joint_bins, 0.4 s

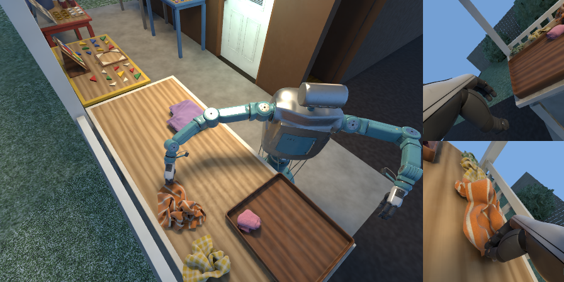R joints 83 78 -84 43 127 -48 -50, 506 -697 837, 6 0 -100, 100 0 6, 0, tips 14 37 125, 22 48 125, 4 48 125. L joints 51 88 -33 115 87 -42 5, 532 367 972, 27 -12 -96, -88 38 -29, 54, tips 15 -12 125, 21 -81 125, 4 -81 125. Torso joints 209. Base. Camera 1086 -407 1970, -63 -8 -77, -17 98 4

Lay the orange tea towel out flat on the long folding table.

132 166 135 191 119 152 156 0 128 128 128 128 128 128 128 128 128 128 128 128 128 128 128 128 145 128 128 128 128 128 128 128 128 128 128 128 128 128
